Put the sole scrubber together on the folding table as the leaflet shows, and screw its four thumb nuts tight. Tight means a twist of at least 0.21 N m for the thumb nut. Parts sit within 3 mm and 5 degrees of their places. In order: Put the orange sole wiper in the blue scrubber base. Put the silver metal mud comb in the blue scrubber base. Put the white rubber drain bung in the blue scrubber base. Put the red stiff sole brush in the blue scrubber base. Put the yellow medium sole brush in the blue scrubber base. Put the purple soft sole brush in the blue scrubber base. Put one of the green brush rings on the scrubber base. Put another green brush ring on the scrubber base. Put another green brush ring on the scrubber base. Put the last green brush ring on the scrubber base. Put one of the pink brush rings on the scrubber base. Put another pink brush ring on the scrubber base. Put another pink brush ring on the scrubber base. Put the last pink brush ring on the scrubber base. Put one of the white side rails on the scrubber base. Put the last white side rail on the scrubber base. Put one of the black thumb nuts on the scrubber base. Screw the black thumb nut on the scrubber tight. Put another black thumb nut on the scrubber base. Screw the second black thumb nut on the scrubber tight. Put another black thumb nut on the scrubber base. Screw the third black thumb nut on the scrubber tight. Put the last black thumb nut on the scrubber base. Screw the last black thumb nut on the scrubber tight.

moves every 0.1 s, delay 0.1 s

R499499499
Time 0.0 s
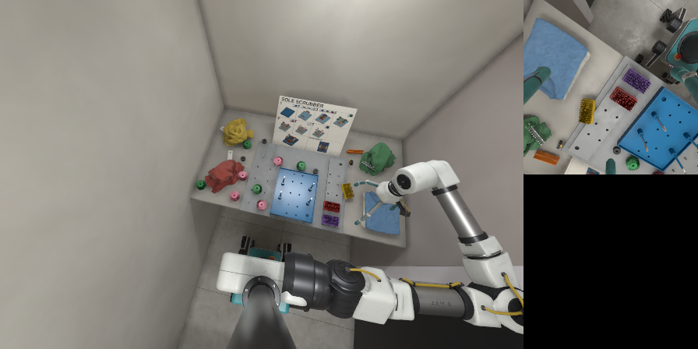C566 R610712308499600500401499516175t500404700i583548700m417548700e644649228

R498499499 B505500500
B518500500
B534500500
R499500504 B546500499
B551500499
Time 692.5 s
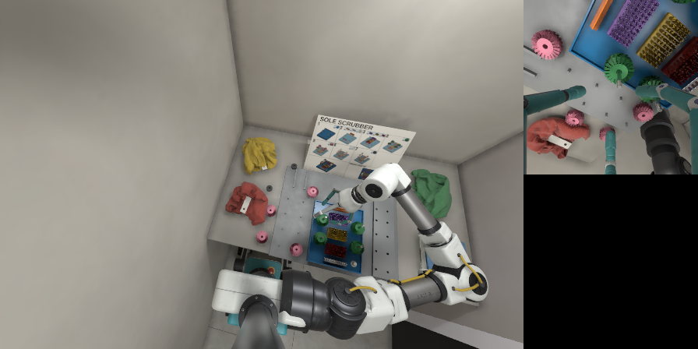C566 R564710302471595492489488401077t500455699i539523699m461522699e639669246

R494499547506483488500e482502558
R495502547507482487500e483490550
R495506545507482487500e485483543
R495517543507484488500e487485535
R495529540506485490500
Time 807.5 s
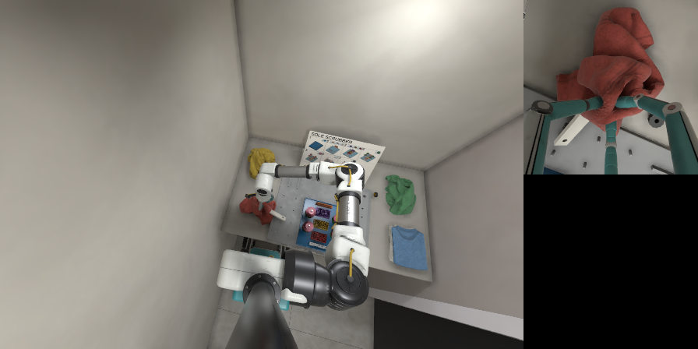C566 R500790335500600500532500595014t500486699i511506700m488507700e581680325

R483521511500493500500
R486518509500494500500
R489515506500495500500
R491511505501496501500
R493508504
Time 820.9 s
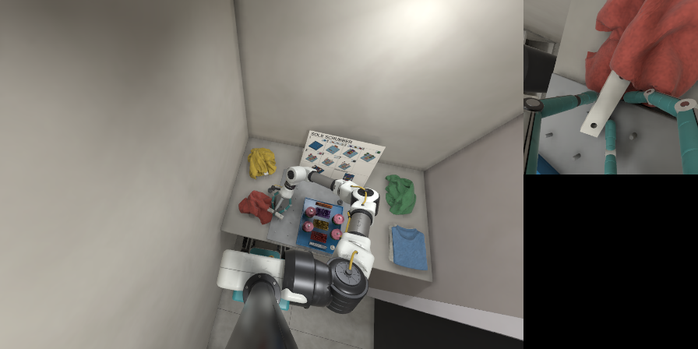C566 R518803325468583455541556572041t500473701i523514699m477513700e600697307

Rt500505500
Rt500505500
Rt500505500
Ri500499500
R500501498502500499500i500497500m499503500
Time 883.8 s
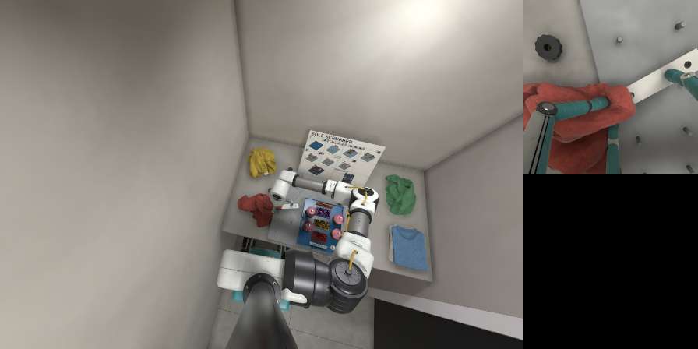C566 R523804334502600500553499415059t500489700i576543699m494508699e599697308

hold
hold
hold
Ri499499501
hold
hold
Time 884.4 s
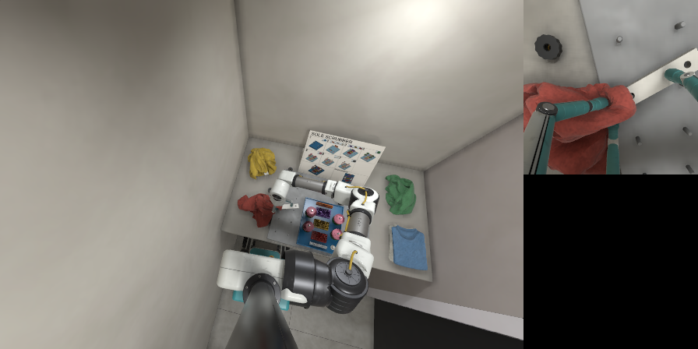C566 R523804334502600500553499415060t500489700i578543699m494508699e599697308

hold
hold
hold
Ri498499501
Ri499499501
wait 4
Ri498499501
Ri499499501
hold
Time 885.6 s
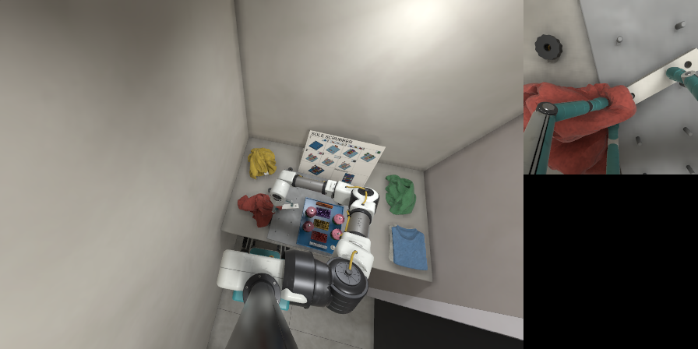C566 R523804334502600500553499415061t500489700i579543699m494508699e599697308

hold
hold
hold
Ri499499501
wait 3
Ri498499501
Ri499499501
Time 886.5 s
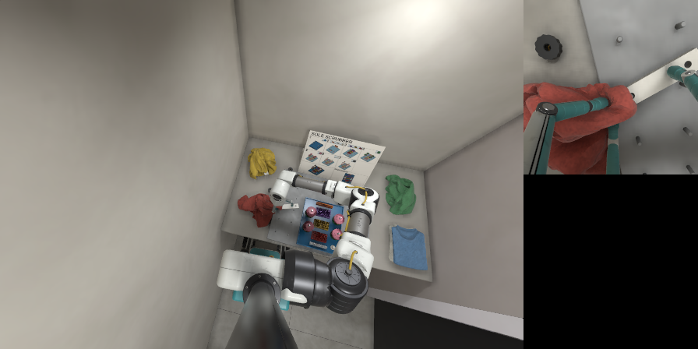C566 R523804334502600500553499415062t500489700i581544699m494508699e599697308

hold
hold
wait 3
Ri499499501
hold
hold
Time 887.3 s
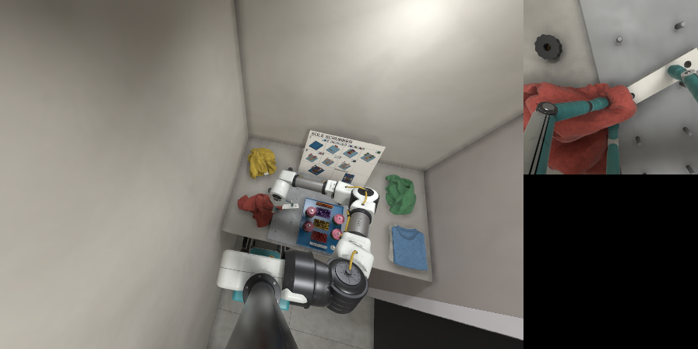C566 R523804334502600500553499415063t500489700i583544699m494508699e599697308

hold
hold
Ri498499501
Ri499499501
hold
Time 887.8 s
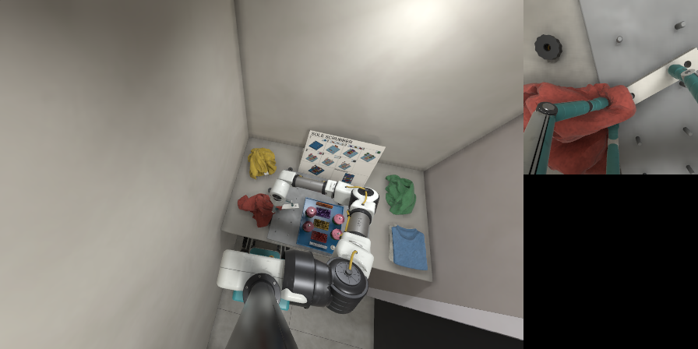C566 R523804334502600500553499415064t500489700i584544700m494508699e599697308

hold
R501500498500500504500
R502498499499500507500
R503496499499500509500
R504495499499500511500i499499501
R503495498500500511500
R503495499500500511500
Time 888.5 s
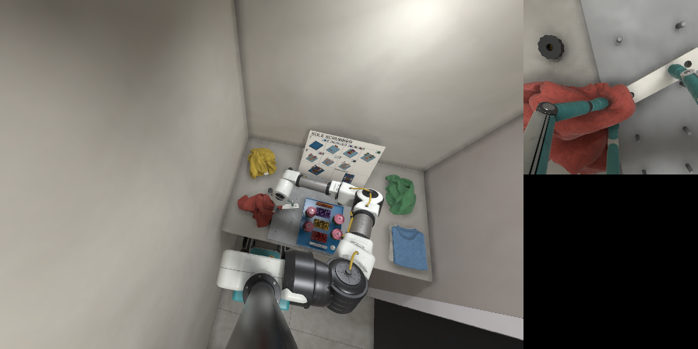C566 R523802334494600499553502416064t500490700i584544700m494508699e605696304

R503495499500500511500
R503496499499500512500
R503496499499500512500
R503496499499500512500
R504496498499500512500
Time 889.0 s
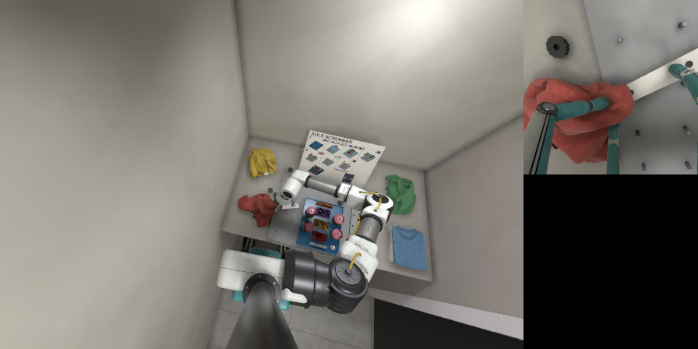C566 R523800334483598499553508415064t500490700i585544700m494508699e611695299

R504496498500500512500
R504496498500500512500
R503496498500500512500i499499500
R502498498
hold
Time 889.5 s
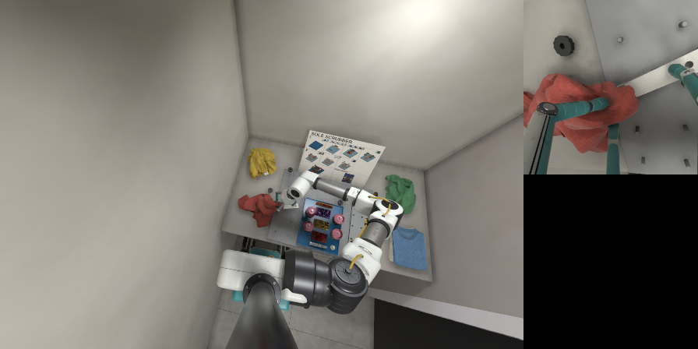C566 R524797334472596499552514416064t500490700i585543700m494508699e616694294

hold
hold
hold
R500501499499500506500
R502499499499500508500
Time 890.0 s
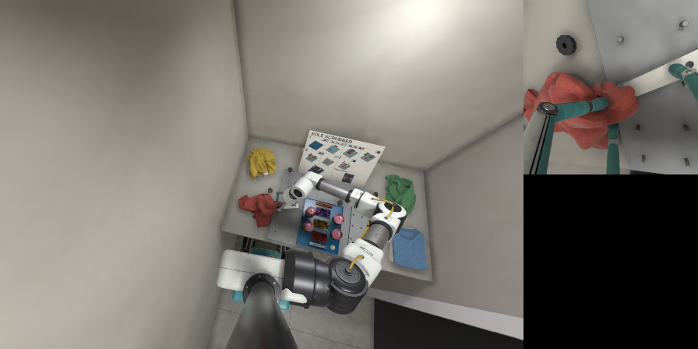C566 R524796334468595499551516415064t500490700i585544699m494508699e618694292

R503498499499500510500
R504497498499500511500i499499501
R504497498499500512500
R504497499499500512500
R504497499500500512500
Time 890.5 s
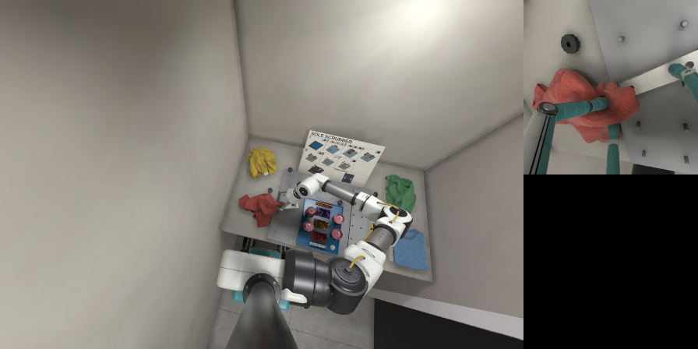C566 R525794334459591498549520415064t500490700i584543699m494508699e621694288

R504498498500500512500
R504498498500500512500
R503498498499500512500
R502499498
hold
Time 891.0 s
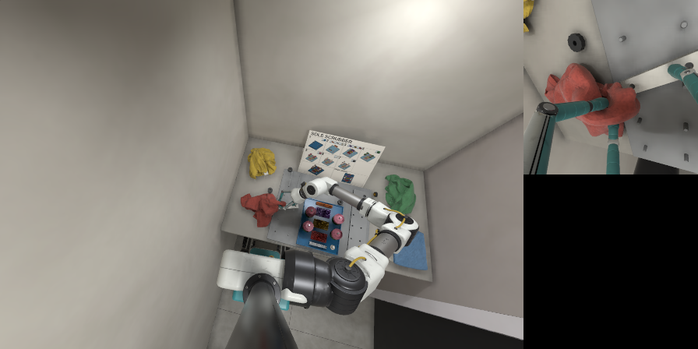C566 R526792334449586498546526415063t500490700i584543700m494508699e624694281

hold
hold
hold
hold
R493500497500499502500
R488498497500499500500
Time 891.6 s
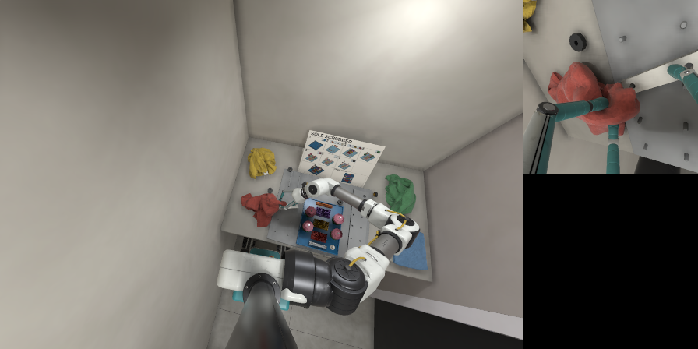C566 R527792334447585498546526415063t500490700i584543700m494508699e625695280

R482496497500499498500e495497511
R480494498500500495500
R479495498501500491500
R479497499501500488500
R480500499501500487500
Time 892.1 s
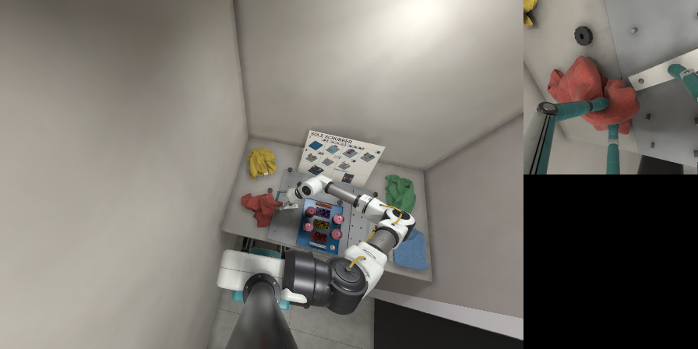C566 R520791333454589498548523416063t500490700i584543700m494508699e621693287

R481502500500500486500
R482504499500500486500
R483505500501500485500
R483505499501500485500
R483506499501500485500
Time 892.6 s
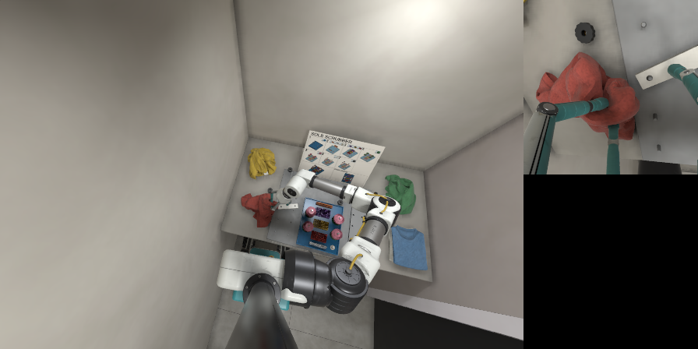C566 R515793333472596498552514416063t500490700i584543700m494508699e611694300

R483506499501500486500
R483507500501500486500
R484508500501500487500
R485509499501500488500
R488509499501500489500
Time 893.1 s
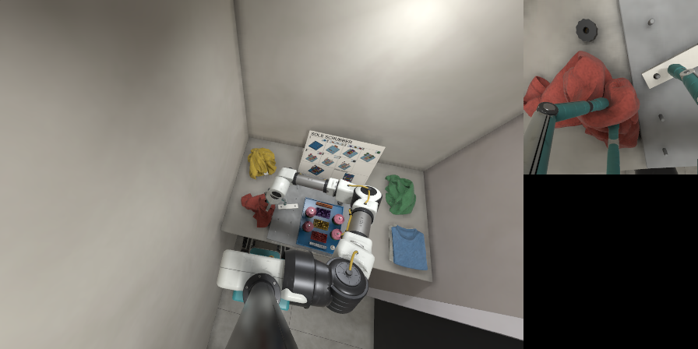C566 R510797333491600499554505416063t500490700i584543700m494508699e597695310

R490507499500500491500
R492506500500500493500
R494505500500500495500
hold
hold
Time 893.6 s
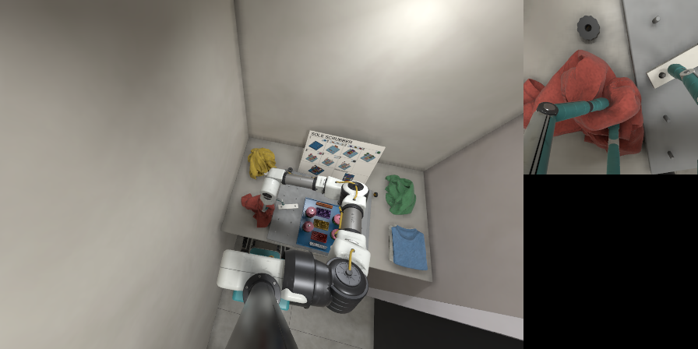C566 R508799333500600499554500416063t500490700i584543700m494508699e589697314

hold
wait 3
R495500500
R492501500
R488501501
R486502501
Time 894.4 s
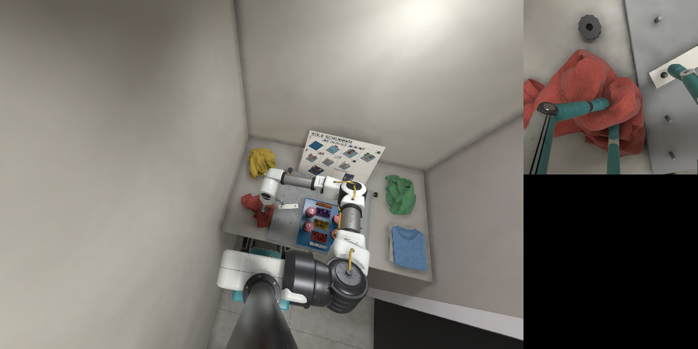C566 R507800334500600499554499416063t500491700i584543700m494508699e587697314

R484502502
R485502502
R485501502
R487501501
R490501500
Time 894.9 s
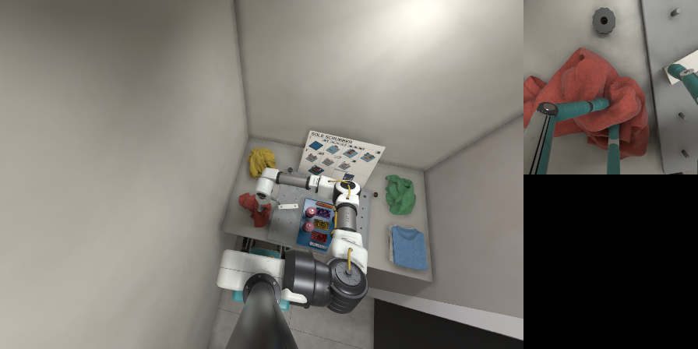C566 R502801334500600499554499416063t500491700i584543700m494508699e583699316

R492501500
hold
hold
R498499499
hold
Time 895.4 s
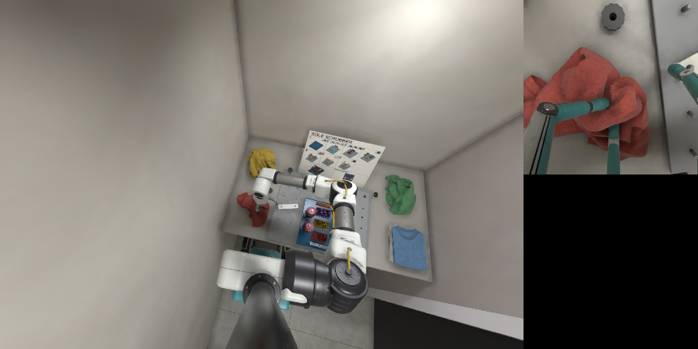C566 R499801335500600499554499416063t500491700i584543700m494508699e581699316

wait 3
Rt500495499i497504499m491500500
Ri487498503
Rt500494499i487497503m491501500
Rt500492500i488494503m491503501
Rt500491501i492495502m491504501
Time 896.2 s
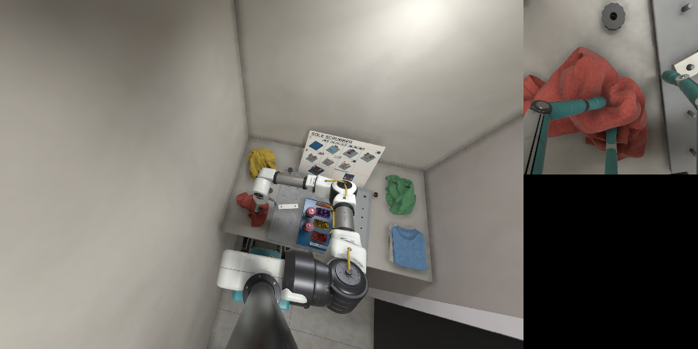C566 R499801335500600500554499416064t500484699i571541703m485510699e581699316

Rt500490501i494496501m491505501
Rt500490501i495497501m491505501
Rt500491500m491505500
Rt500491500i496498499m492505500
Rt500491500m492505500
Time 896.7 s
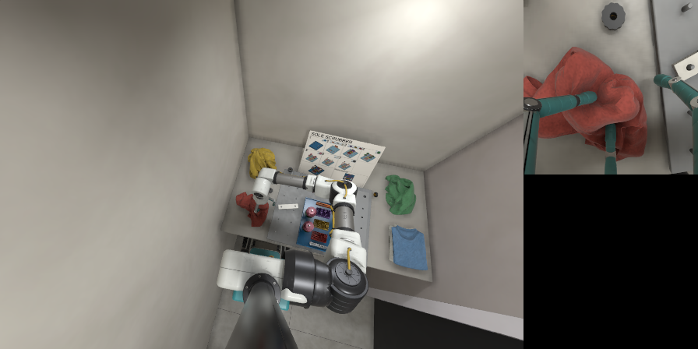C566 R499801335500600500554499416078t500469700i563536704m471517700e581699316

Rt500490500i497498499m492505500
Rt500491500i495497500
Ri495497500
Ri495497500
Ri496498499
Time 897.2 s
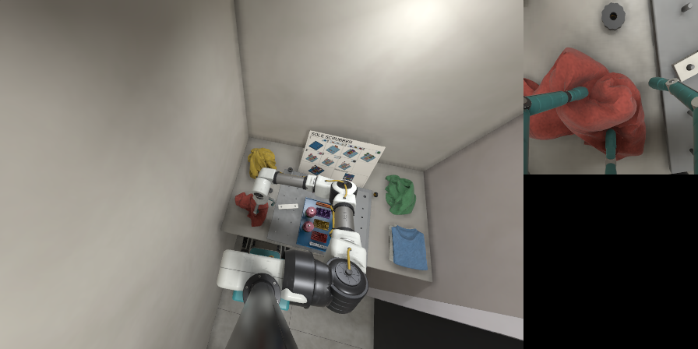C566 R499801335500600500554499416085t500458699i555531703m464521700e581699316

Ri497498499
Ri497498499
R499497500i496498499
R499493500i496498499
R500487500i496498499
R500481499i496498499
R500476499i496498499
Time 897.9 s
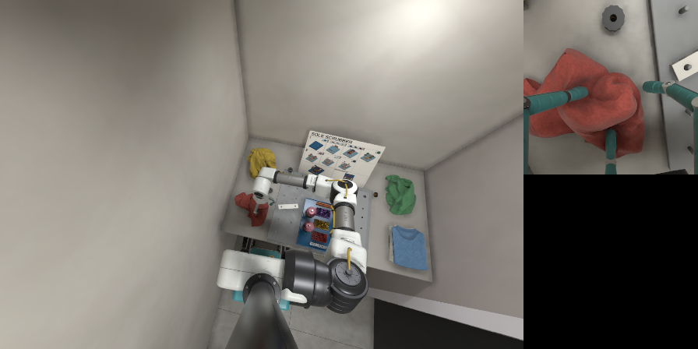C566 R500798335500600500554500416080t500458700i548527701m463521700e582698317

R501473499i497498499
R500475499
R500482500
hold
hold
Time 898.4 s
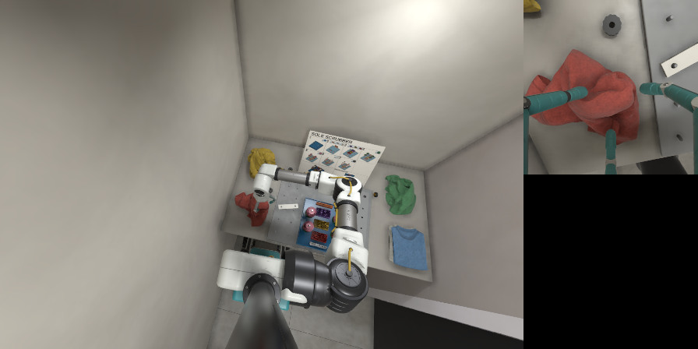C566 R500790335500600500554500416078t500457700i545526700m463521700e584694318

hold
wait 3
R505500499500498499500e505496501
R512501499500495499500
R522501500500492500500
R530500500500489500500
